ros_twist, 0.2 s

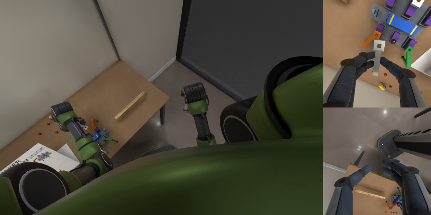R 316 -246 319, -13 2 -99, -88 45 12, 25, tips 0 -22 146, 12 21 147, -12 21 147. L 463 420 164, 20 -3 -98, -71 68 -17, 8, tips 0 13 145, 12 -11 147, -12 -12 146. Base. Camera 86 -17 1006, 36 -12 -93, -32 -95 0

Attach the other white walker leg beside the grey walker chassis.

right_twist: {linear: {x: 0.000, y: 0.002, z: 0.000}, angular: {x: 0.00, y: 0.00, z: 0.00}}
right_gripper: {position: 0.025}
right_thumb: {thumb_x: 0.000, thumb_y: 0.000, thumb_z: 0.000}
right_index: {index_x: 0.000, index_y: 0.000, index_z: 0.000}
right_middle: {middle_x: 0.000, middle_y: 0.000, middle_z: 0.000}
left_twist: {linear: {x: -0.034, y: 0.064, z: -0.109}, angular: {x: 0.04, y: 0.41, z: -0.79}}
left_gripper: {position: 0.000}
left_thumb: {thumb_x: 0.000, thumb_y: 0.000, thumb_z: 0.000}
left_index: {index_x: 0.000, index_y: 0.000, index_z: 0.000}
left_middle: {middle_x: 0.000, middle_y: 0.000, middle_z: 0.000}
cmd_vel: {linear: {x: 0.000, y: 0.000}, angular: {z: 0.00}}
